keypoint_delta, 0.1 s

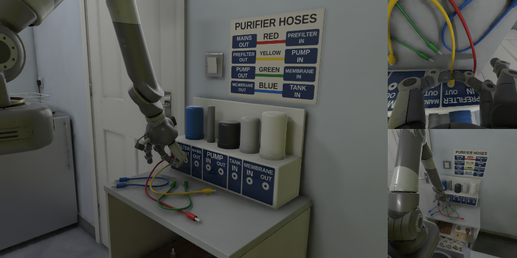R -73 329 992, 24 90 35, -70 -9 71, 0, tips 0 -15 158, 30 94 176, 0 9 162, -30 95 176. Camera 394, 0 21 98, 100 0 0

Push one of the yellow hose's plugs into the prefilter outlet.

R500500500503500497497499503t500508495i500500500m500487492r500500500
